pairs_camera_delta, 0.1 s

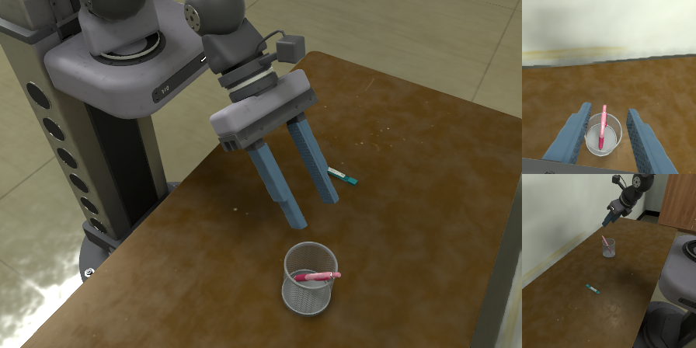R 68 43 579, 44 86 24, -74 50 -45, 50. Camera 1145, 0 -67 -74

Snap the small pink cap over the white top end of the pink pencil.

done
